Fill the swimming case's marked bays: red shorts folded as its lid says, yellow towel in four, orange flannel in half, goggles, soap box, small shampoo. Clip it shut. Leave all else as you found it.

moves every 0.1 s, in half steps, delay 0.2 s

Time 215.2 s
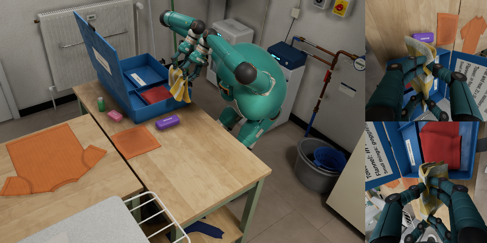C540 R502720627456587476577550539003t500492642i512513646m488511645e487685702 L515719602456586475423450461000t500508643i512493644m488493644e575679551

B496459504
B496458505
B496458505
B495459505
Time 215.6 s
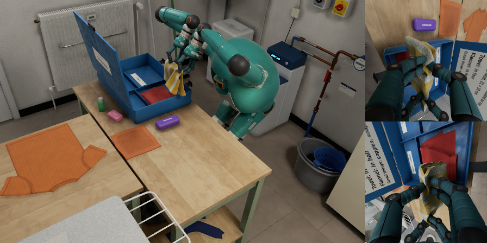C540 R495720642457587475577550540003t500492642i512513646m488511645e479685716 L509719617457586475423450460000t500508643i512493644m488493644e570679567

B495459504
B496460504
B496460505
B496460505
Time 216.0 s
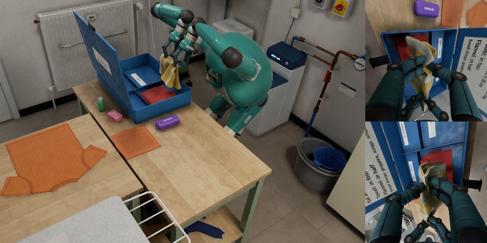C540 R489720657457587475576550541003t500492642i512513646m488511645e472685731 L503719633457586474424450459000t500508643i512493644m488493644e564679583

B496460505
B497461504
B497462504
B496462504
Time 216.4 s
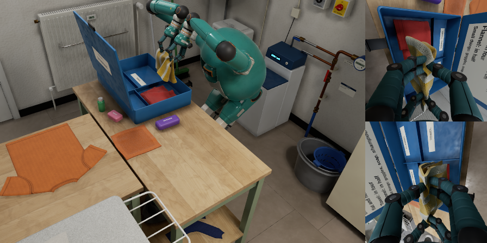C540 R482720671457587474576550542003t500492642i512513646m488511645e464685745 L496719647457586473425450458000t500508643i512493644m488493644e559679598

B496463505
B496464504
B496465504
B497467504
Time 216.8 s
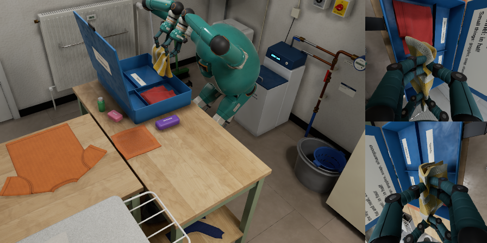C540 R475720686458587474575550543003t500492642i512513646m488511645e457685758 L490719662458586473425450457000t500508643i512493644m488493644e553679612

B497468504
B497468503
B497470503
B497471503
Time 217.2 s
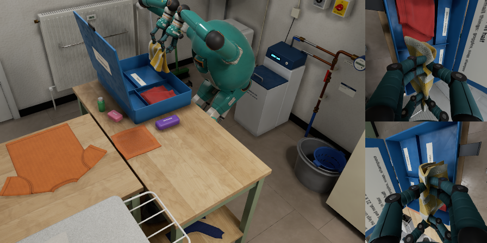C540 R470720695458587473575550544003t500492642i512513646m488511645e450685769 L485719672458586472426450456000t500508643i512493644m488493644e548679625

B497473504
B497474503
B498475503
B498477503
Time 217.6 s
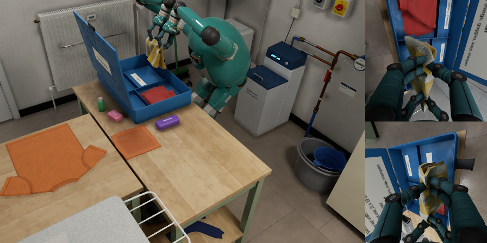C540 R465720705458587473574550545003t500492642i512513646m488511645e445685779 L480719682458586472426450455000t500508643i512493644m488493644e544679635

B498478503
B498480502
B498482502
B498484502
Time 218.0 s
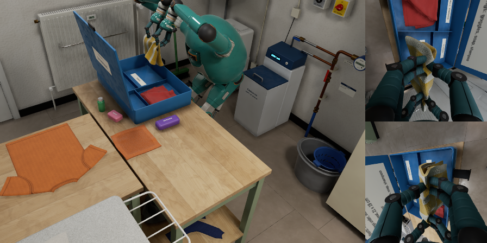C540 R461720713458587472574550546003t500492642i512513646m488511645e440685786 L476719689458586472426450454000t500508643i512493644m488493644e540679644

B498485502
B499486501
B499488501
B499491501
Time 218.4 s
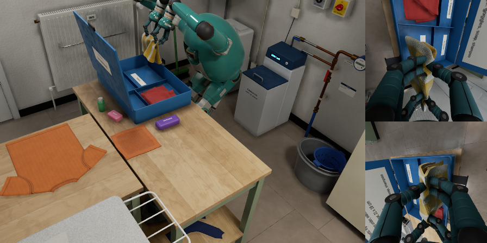C540 R458720718458587472573550546003t500492642i512513646m488511645e437685791 L474719695459586471427450454000t500508643i512493644m488493644e538679649

B499493501
B499494501
B500495500
hold
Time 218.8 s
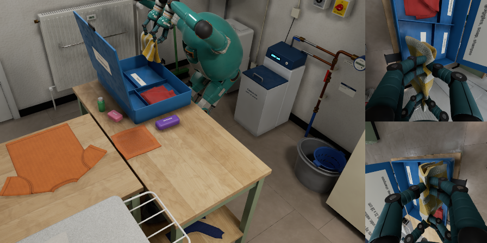C540 R457720721459587472573550546003t500492642i512513646m488511645e435685794 L472719698459586471427450454000t500508643i512493644m488493644e537679652

hold
hold
hold
hold
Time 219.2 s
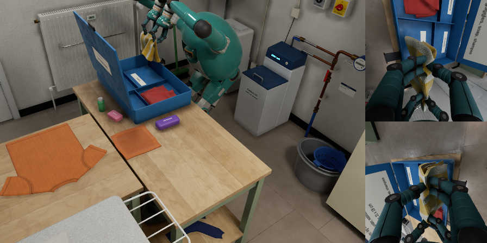C540 R456720721459587472573550546003t500492642i512513646m488511645e435685795 L472719698459586471427450454000t500508643i512493644m488493644e536679653

hold
hold
hold
hold
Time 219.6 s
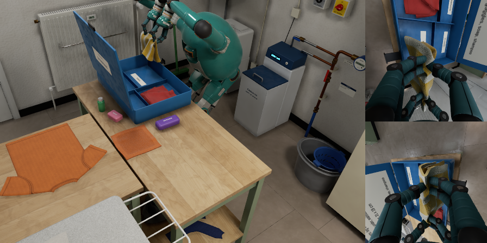C540 R456720721459587472573550546003t500492642i512513646m488511645e435685795 L472719698459586471427450454000t500508643i512493644m488493644e536679653

hold
hold
hold
hold
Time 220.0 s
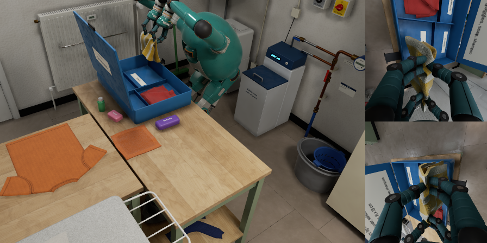C540 R456720721459587472573550546003t500492642i512513646m488511645e435685795 L472719698459586471427450454000t500508643i512493644m488493644e536679653

hold
hold
hold
hold
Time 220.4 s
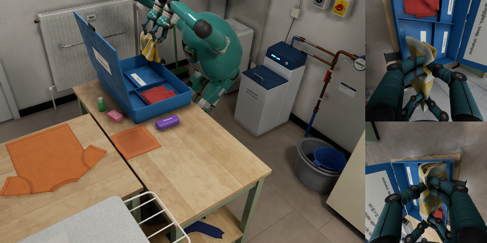C540 R456720721459587472573550546003t500492642i512513646m488511645e435685795 L472719698459586471427450454000t500508643i512493644m488493644e536679653

hold
hold
hold
hold
hold
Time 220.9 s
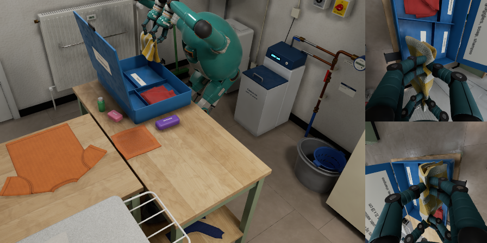C540 R456720721459587472573550546003t500492642i512513646m488511645e435685795 L472719698459586471427450454000t500508643i512493644m488493644e536679653

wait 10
R519502503505498493500 L519504503505498493500
R535506504510498486500 L538510505512498488500
R543506502513498483500 L545512504514498485500
R545508502513496483500 L545512504513498483500
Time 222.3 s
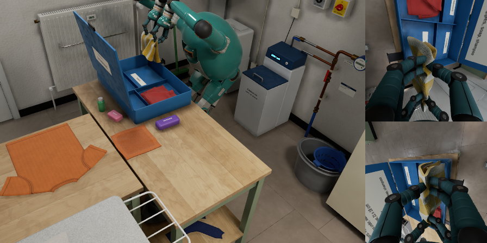C540 R461721722465590476576543549002t500492642i512513646m488511645e435685793 L477721699464590476424457451000t500508643i512493644m488493644e538679652

R544508506511496484500 L544512506513498483500m500519491
R540510507511498484500 L542512507513498483500
R531518503512498486500t500523486 L531518504511498484500
R520528498512500486500 L520526498510498486500
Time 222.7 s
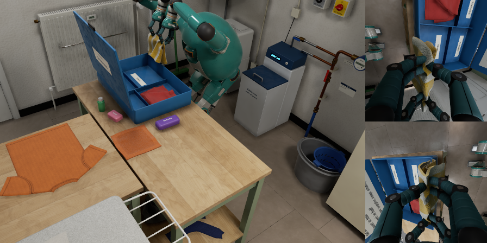C540 R469722723475595482579531553002t500492642i512513646m488511645e436685788 L485723700474595483421469447000t500508643i512493644m488493644e541681649

R514534497510500486500m500478489 L515530495510500486500i500520490
R511532496510500486500i500476488e494516489 L511530492510500486500
R494522489508500488500e493514495 L493524485508500488500
R472514479504500491500 L473516476506500491500t500475484
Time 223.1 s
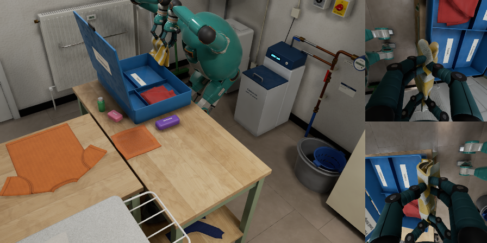C540 R473729723485598490581519555002t500493641i512513646m488512646e435688784 L489729700484598490419481445000t500508643i512493644m488493644e542685646

R459510473503500493500 L462512472505500493500
R457510473505498495500 L459510473503498493500
R460508473505498495500 L461506475503498493500e484508503
R463508474503500495500 L463506476503500495500e484508503
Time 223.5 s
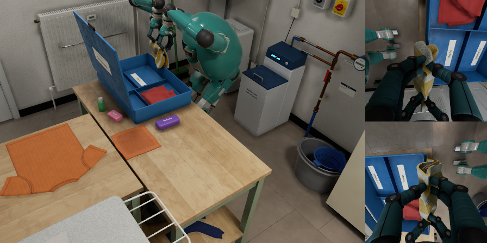C540 R466731718490599493582512556002t500493641i512513646m488512646e434692783 L482732695490599494418488444000t500508643i512493644m488493644e538689645

R467516477503500495500 L467514477503500495500e484512501
R472522481503500495500 L472524479503500495500e487514498
R474528482503500495500 L474530482503500495500
R475528484503500495500 L475528484503500495500
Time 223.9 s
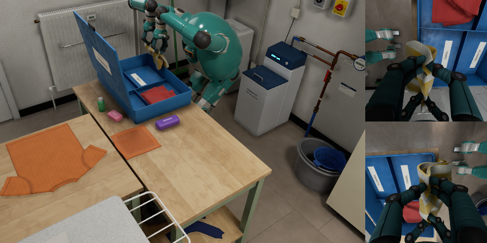C540 R459735713494600496582507556002t500493641i512513646m488512646e433696781 L475735690494600496417493444000t500508643i512493645m488493644e535691645

R477528484503500495500 L477528484503500495500
R477526484503500495500 L476528482503500495500
R475524484503500495500 L478528482504500497500
R475526484503500495500 L479526484504498497500
